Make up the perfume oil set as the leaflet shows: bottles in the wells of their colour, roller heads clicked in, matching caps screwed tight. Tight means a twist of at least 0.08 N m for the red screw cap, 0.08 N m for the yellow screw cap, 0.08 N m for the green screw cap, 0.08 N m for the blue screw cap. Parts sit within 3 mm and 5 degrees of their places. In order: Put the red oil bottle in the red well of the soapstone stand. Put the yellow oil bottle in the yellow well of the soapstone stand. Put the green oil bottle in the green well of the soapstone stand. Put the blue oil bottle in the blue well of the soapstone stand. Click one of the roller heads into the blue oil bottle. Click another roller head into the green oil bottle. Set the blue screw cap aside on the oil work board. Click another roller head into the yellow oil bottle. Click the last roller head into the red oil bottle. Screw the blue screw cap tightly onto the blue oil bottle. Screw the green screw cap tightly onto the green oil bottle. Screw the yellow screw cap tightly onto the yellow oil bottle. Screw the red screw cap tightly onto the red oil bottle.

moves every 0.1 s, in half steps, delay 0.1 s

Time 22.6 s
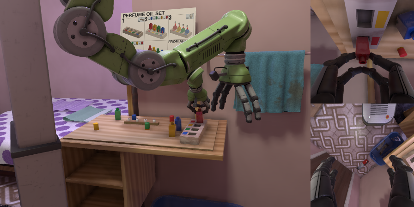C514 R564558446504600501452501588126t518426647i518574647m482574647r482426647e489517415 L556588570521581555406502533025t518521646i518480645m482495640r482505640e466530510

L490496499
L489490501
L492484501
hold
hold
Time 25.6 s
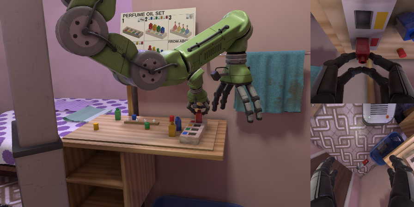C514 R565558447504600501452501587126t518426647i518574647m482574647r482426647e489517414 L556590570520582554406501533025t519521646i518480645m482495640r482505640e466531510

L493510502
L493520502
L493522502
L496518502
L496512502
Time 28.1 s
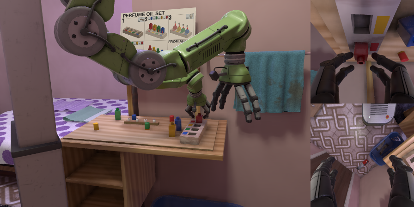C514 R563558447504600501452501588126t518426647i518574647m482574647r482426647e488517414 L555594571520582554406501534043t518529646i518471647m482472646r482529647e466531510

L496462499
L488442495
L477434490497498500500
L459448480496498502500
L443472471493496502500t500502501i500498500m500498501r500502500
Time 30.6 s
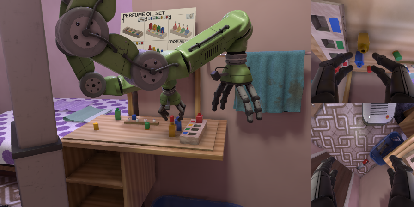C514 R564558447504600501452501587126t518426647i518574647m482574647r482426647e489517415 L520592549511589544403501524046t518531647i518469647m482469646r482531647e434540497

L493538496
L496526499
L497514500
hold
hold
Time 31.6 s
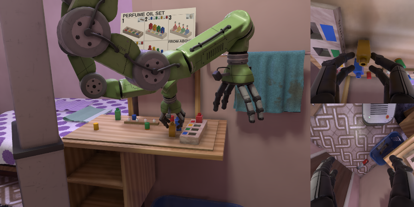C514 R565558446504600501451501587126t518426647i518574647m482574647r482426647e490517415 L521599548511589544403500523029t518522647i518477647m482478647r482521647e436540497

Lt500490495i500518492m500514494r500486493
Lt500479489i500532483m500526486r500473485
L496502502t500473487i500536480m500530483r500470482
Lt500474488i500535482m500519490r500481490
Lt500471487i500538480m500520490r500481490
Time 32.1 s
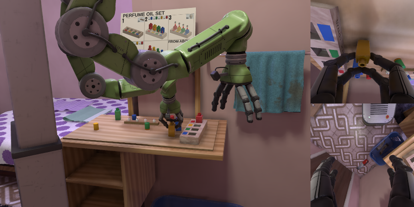C514 R564558447504600501452501588126t518426647i518574647m482574647r482426647e489517415 L520599549511589544403500523026t518521646i518480645m482494639r482504639e434540497

hold
Lm500520489r500480489
hold
hold
hold
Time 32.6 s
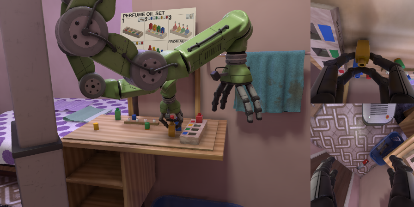C514 R565558446504600501452501587126t518426647i518574647m482574647r482426647e489517415 L520599548511589544403501523025t518521646i518479646m482494641r482504640e435540497

L495502503
L490504505
hold
hold
hold
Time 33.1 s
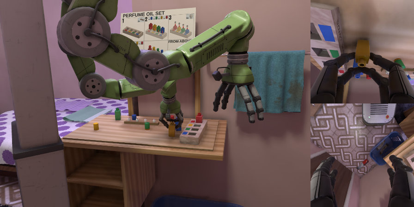C514 R565558446504600501451501587126t518426647i518574647m482574647r482426647e490517415 L520599548511589544403500523025t518521646i518479646m482494641r482504640e435540497

hold
L497484500
L501466498
L517450504498502499500
L535444509498504499500
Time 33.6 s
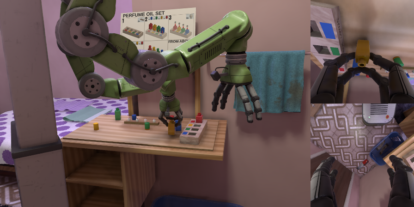C514 R564558447504600501452501588126t518426647i518574647m482574647r482426647e489517415 L520596548511589544403501523025t518521646i518479646m482494641r482504640e434540497

L562448517500506500500
L578460523500508500500
L584472528500510500500
L579482531500510500500
L569496531500508500500
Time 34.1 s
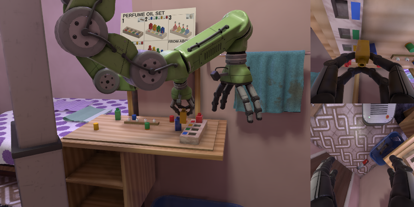C514 R565558446504600501452501587126t518426647i518574647m482574647r482426647e489517415 L539584553514589543404501530025t518521646i518479646m482494641r482504640e454535504

L554508526498506499500
L531520513498504499500
L510522506
L497516500
hold
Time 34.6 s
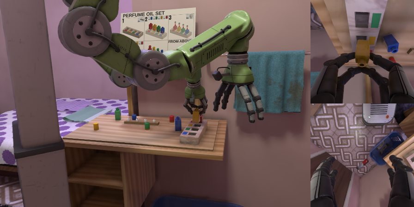C514 R565558447504600501451501587126t518426647i518574647m482574647r482426647e489517414 L550587557515589542406500533025t518521646i518479646m482494641r482504640e462532507

hold
L494500500
hold
hold
hold
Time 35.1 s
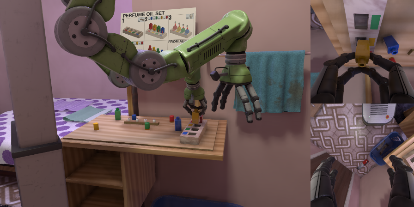C514 R564558446504600501452501588126t518426647i518574647m482574647r482426647e488517414 L550587557516589542406501533025t518521646i518479646m482494641r482504640e461532507

hold
hold
hold
hold
L497500500
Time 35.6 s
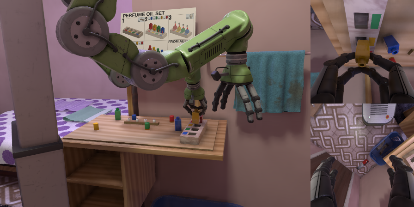C514 R565558447504600501451501587126t518426647i518574647m482574647r482426647e489517415 L550587557516589542406501533025t518521646i518479646m482494641r482504640e462532507

hold
hold
hold
hold
L497506500501498496500
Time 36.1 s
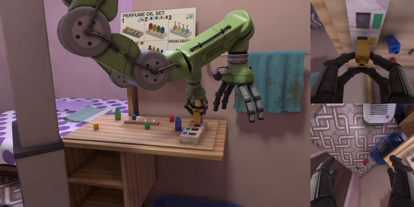C514 R565558446504600501451501587126t518426647i518574647m482574647r482426647e490517415 L551587557516589542406501533025t518521646i518479646m482494641r482504640e462532507

L498514499502496491500
L496518499501496493500
L494518500
L494516500
L496514499
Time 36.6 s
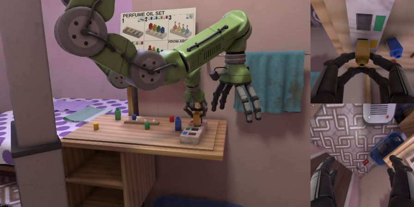C514 R563558447504600501452501588126t518426647i518574647m482574647r482426647e488517415 L550590557518588543405504531025t518521646i518479646m482494641r482504640e460533506

hold
L494506500
hold
hold
hold
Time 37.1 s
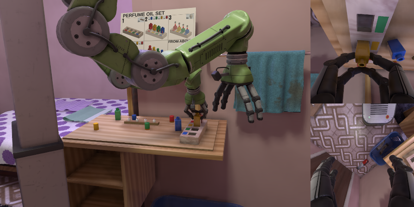C514 R565558447504600501451501587126t518426647i518574647m482574647r482426647e490517414 L551592557518588544405504531025t519520646i518479646m482494641r482504640e461533506

hold
L493500502
L492500501
hold
L493500502
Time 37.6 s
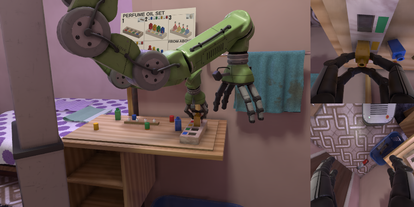C514 R565558446504600501451501587126t518426647i518574647m482574647r482426647e490517415 L551592557518588544405504531025t518520646i518479646m482494641r482504640e461533506

hold
hold
L493512499
L491522498
L491526498
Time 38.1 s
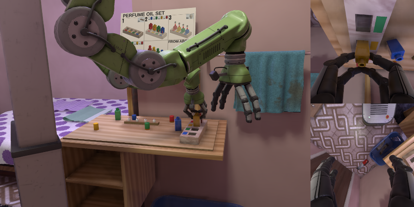C514 R563558447504600501452501588126t518426647i518574647m482574647r482426647e488517414 L550593557519588543405505531025t519520646i518479646m482494641r482504640e460534506

L493522499
L492514501500500500500
hold
hold
hold
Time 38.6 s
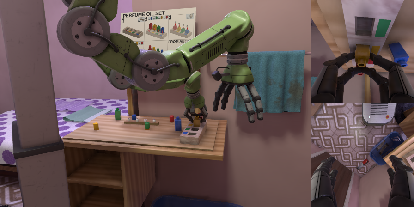C514 R565558447504600501451501587126t518426647i518574647m482574647r482426647e490517414 L551596557518588544405505530025t519520646i518479646m482494641r482504640e461534506

Lt500479491i500531486m500516491r500485491
Lt500493498i500511497m500506498r500495498
Lt500501500i500499500m500499500r500501500
Li500499500m500499500
Lt500501500i500499500m500499500r500501500
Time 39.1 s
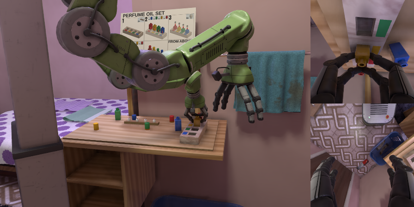C514 R565558446504600501452501588126t518426647i518574647m482574647r482426647e489517415 L551596557519588544405505531029t518522646i518477647m482492642r482506641e461534506

Lt500502500i500499500m500498500r500502500
Lt500506500i500496500m500492501r500508502
Lt500507500i500494500m500485503r500516504
Lt500504500i500494499m500484504r500517504
Lm500488503r500514503
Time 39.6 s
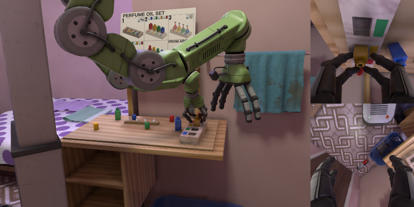C514 R563558447504600501452501588126t518426647i518574647m482574647r482426647e488517415 L550596557519588543405505531040t518527646i518472647m482485643r482514643e460534506

Li500501500m500493502
Lm500496501r500505501
hold
hold
hold
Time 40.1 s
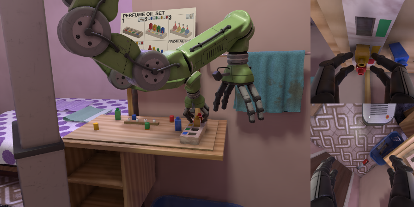C514 R566558447504600501451501587126t518426647i518574647m482574647r482426647e491517415 L551596557518588544405505530042t518529646i518471646m482472646r482528646e462534506

hold
hold
L493502505
L490502505
hold
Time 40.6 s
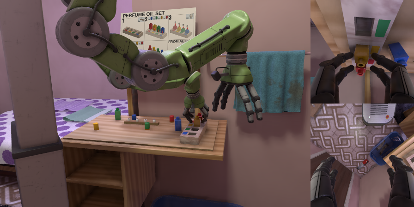C514 R564558447504600501452501588126t518426647i518574647m482574647r482426647e488517415 L550596557519588543405505531042t518529646i518471646m482472646r482529646e460534506

hold
hold
hold
L497486500
L497468503
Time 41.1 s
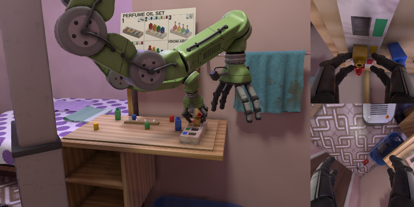C514 R564558447504600501452501588126t518426647i518574647m482574647r482426647e488517414 L550596557519588543405505531042t518529646i518471647m482472646r482529646e460534506

L496452502
L494444500
L495442503
L498448506
L496462505
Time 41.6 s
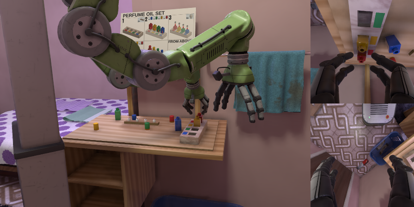C514 R566558447504600501451501587126t518426647i518574647m482574647r482426647e490517415 L551584557519588544405505531042t518529646i518471647m482472646r482529646e461533506

L496474502
L494486500
hold
hold
hold
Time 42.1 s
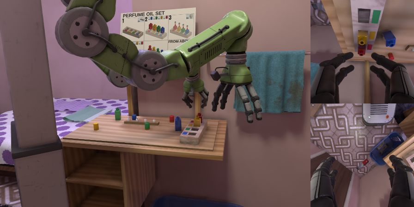C514 R564558447504600501452501588126t518426647i518574647m482574647r482426647e488517415 L550577558519588543405505531042t518529646i518471647m482472646r482529646e460532507

hold
hold
hold
hold
B503497504
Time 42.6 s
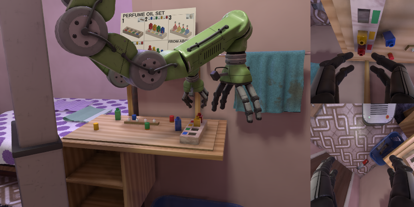C514 R564558446504600501452501587126t518426647i518574647m482574647r482426647e489517414 L550577557519588544405505531042t518529646i518471647m482472646r482529646e460532506

B507492516
B514484533
B522475550
B528469562
B532466569
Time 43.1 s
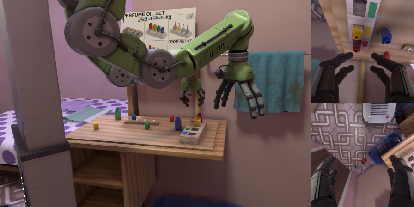C514 R569557458505600501442502582126t518426647i518574647m482574647r482426647e507517419 L544577566515588545402506520042t518529646i518471647m482472646r482529646e467531506

B534464569
R524508497 B532465562
R507500498 B527470553
B518479538
B509490520
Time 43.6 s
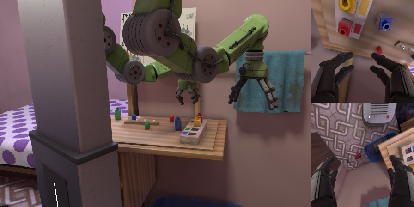C514 R590559479502600502427500568126t518426647i518574647m482574647r482426647e530517429 L542578580503588547400504500042t518529646i518471647m482472646r482529646e475530507

hold
hold
L500498497
hold
hold
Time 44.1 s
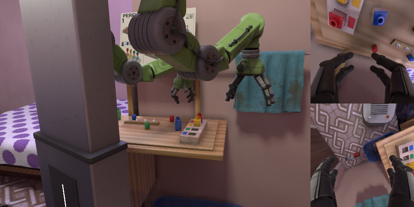C514 R588557484504600502425502566126t518426647i518574647m482574647r482426647e533517431 L536577583503588547400505497042t518529646i518471647m482472646r482529646e475530507

hold
hold
hold
L483492504
L472490510
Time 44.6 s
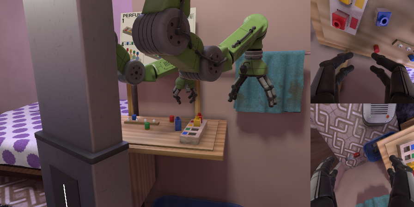C514 R589558484503600502425501566126t518426647i518574647m482574647r482426647e533517431 L538578583503588547400505497042t518529646i518471647m482472646r482529646e475530507

L450494520
L428500528499502502500
R500500500 L407506533
L395510536t500502500i500498500m500497500r500502500
L386512539502502501500
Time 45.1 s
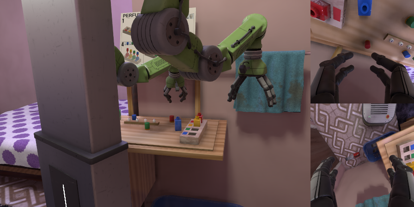C514 R589558484503600502425501566126t518426647i518574647m482574647r482426647e533517431 L521578590503589546400504498042t518529646i518471647m482472646r482529646e465533506

L388510540500502503500
L391510540500502503500
L396510540
L396512540500502503500
L395512541
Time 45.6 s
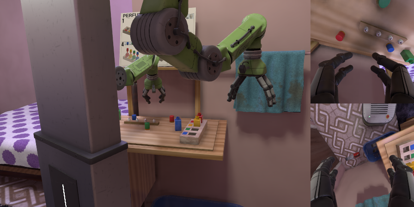C514 R589558484503600502425501566126t518426647i518574647m482574647r482426647e533517431 L496580601503589546400504500046t518531646i518469647m482469646r482530646e457535505

L397510543500502503500
L398510544
L399508540
L399508537502502501500
L398512535500502503500
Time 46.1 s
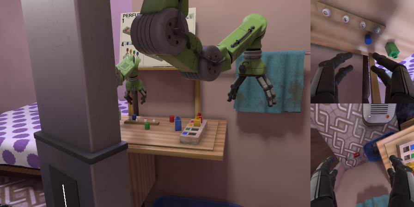C514 R589558484503600502425501566126t518426647i518574647m482574647r482426647e533517431 L467584614503589546400502502046t518531646i518469647m482469646r482530646e449535511

L398512538
L408512536500502503500
L423512528
L446512517
L467510508
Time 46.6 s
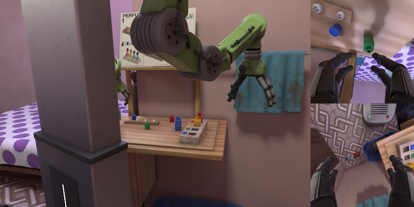C514 R589558484503600502425501566126t518426647i518574647m482574647r482426647e533517431 L444588624503589546400501504046t518531646i518469647m482469646r482530646e444532519

L486506501
hold
L500496497
hold
hold
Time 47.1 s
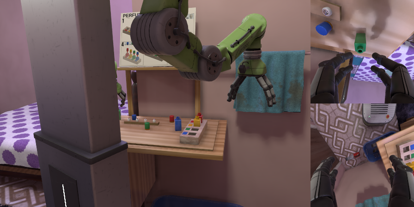C514 R589558484503600502425501566126t518426647i518574647m482574647r482426647e533517431 L441589624502589546400501503046t518531646i518469647m482469646r482530646e443532519

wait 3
L504496495
L508496497
L510496495
L505496497
hold
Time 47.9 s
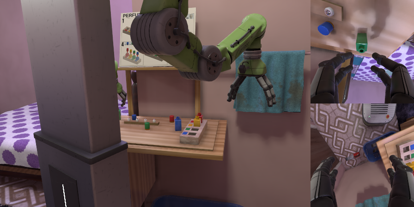C514 R589558484503600502425501566126t518426647i518574647m482574647r482426647e533517431 L443589624502589546400501503046t518531646i518469647m482469646r482530646e443532519

hold
L500498497
hold
L501508498
L502522501
L503534503
L503536503500498500500
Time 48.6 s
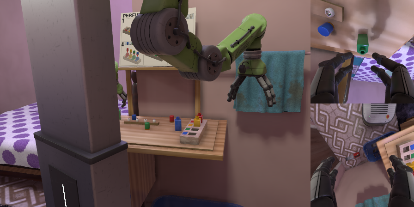C514 R589558484503600502425501566126t518426647i518574647m482574647r482426647e533517431 L443592624502589546400501503046t518531646i518469647m482469646r482530646e444532520

L503532500
L501524498
L501512498
hold
L500498497
